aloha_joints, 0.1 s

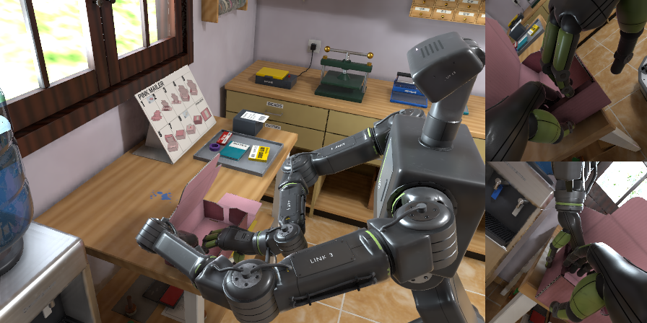R joints 59 -5 -95 93 -4 -102 93, 461 119 890, 45 -8 -89, 89 -2 45, 60, tips 15 11 124, 21 88 125, 4 83 125, -12 84 121, -27 86 109. L joints 70 30 -81 60 -66 67 102, 544 127 851, 0 -4 -100, 10 99 -4, 7, tips 15 -43 124, 21 -65 125, 4 -65 124, -13 -66 122, -27 -68 109. Torso joints 437. Base. Camera 219 821 1644, 22 -83 -52, -96 -29 5
[1.219, 0.523, -1.419, 1.041, -1.148, 1.171, 1.781, 0.07, 0.015, -0.043, 0.124, 0.021, -0.065, 0.125, 0.004, -0.065, 0.124, -0.013, -0.066, 0.122, -0.027, -0.068, 0.109, 1.024, -0.086, -1.656, 1.618, -0.076, -1.782, 1.616, 0.62, 0.015, 0.011, 0.124, 0.021, 0.088, 0.125, 0.004, 0.083, 0.125, -0.012, 0.084, 0.121, -0.027, 0.086, 0.109, 0.437, 0.000, 0.000, 0.000]

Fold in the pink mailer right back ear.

[1.220, 0.526, -1.420, 1.049, -1.150, 1.168, 1.787, 0.03, 0.015, -0.045, 0.123, 0.021, -0.063, 0.125, 0.004, -0.064, 0.123, -0.013, -0.066, 0.122, -0.027, -0.067, 0.109, 1.019, -0.048, -1.601, 1.710, -0.088, -1.807, 1.548, 0.58, 0.015, 0.012, 0.124, 0.021, 0.084, 0.126, 0.004, 0.082, 0.125, -0.012, 0.083, 0.121, -0.027, 0.085, 0.109, 0.437, 0.000, 0.000, 0.000]
